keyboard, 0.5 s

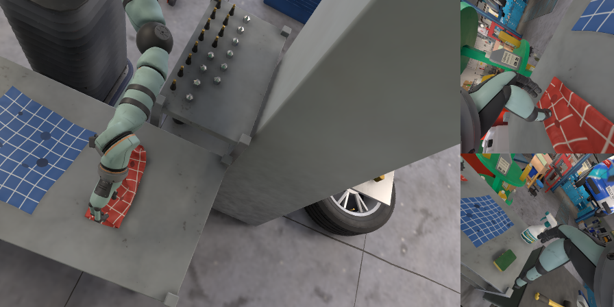R -466 565 566, 0 100 0, -34 0 -94, 81, tips 13 -10 103, 18 89 104, 3 90 105. L -80 844 166, 18 98 -12, 40 3 91, 37, tips 13 -14 104, 18 -64 105, 4 -64 105. Camera 1765, 25 90 36, 96 -27 0

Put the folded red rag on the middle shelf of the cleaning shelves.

L> d1 f28 w3 x1
